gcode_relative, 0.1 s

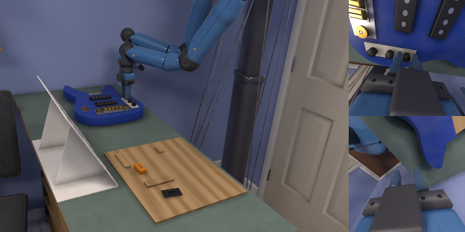R 455 -279 110, 0 1 -100, 99 -15 0, 36. L 473 -88 72, 0 0 -100, 32 -95 0, 29. Base. Camera 595 1481 652, -21 -89 -40, -98 20 7

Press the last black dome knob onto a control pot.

T2 G91 G1 X0.0 Y0.0 Z0.0 A0.0 B0.0 C0.0 S34.6
